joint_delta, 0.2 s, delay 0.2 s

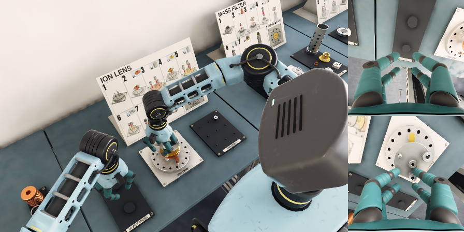R joints 104 3 -113 80 -71 71 41, 462 39 114, -1 0 -100, -87 -50 1, 24, tips 19 -19 131, 19 21 131, -19 20 131, -19 -20 131. L joints 85 67 -81 125 -89 95 -19, 391 236 165, 0 0 -100, 22 -98 0, 25, tips 19 21 131, 19 -21 131, -19 -20 131, -19 20 131. Torso joints 730. Base. Camera 10 264 892, 54 -34 -77, -57 -82 -4

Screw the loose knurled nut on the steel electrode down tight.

R520502503581489481576499t500500500i500497499m500499500r500500500 L500500500499500500500499t500500500i500500500m500500500r500500500 B500500501
